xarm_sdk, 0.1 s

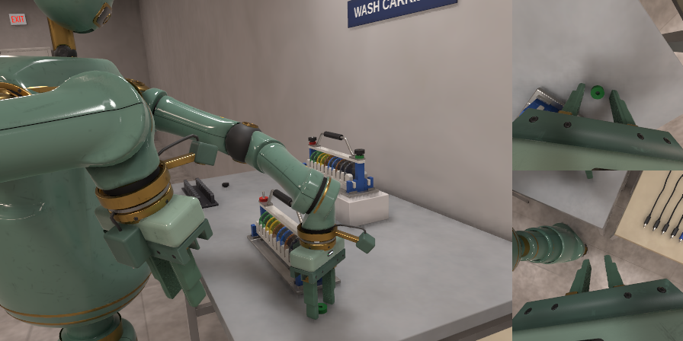R 329 -317 202, 14 27 -95, 88 -48 0, 26. L 493 -63 14, 0 -1 -100, -58 -82 1, 46. Base. Camera 466 -705 434, -11 96 -24, 99 9 -8
right.set_servo_cartesian([328.8, -317.4, 202.2, -179.9, -17.6, 61.4])
right.set_gripper_position(198)
left.set_servo_cartesian([492.8, -62.6, 14.0, 179.7, -0.5, -35.1])
left.set_gripper_position(354)
base.move(0.0, 0.0, 0.0)

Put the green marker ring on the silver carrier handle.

right.set_servo_cartesian([328.8, -317.2, 202.3, -179.9, -17.6, 61.4])
left.set_servo_cartesian([493.0, -62.4, 14.0, 179.7, -0.5, -35.1])
left.set_gripper_position(137)
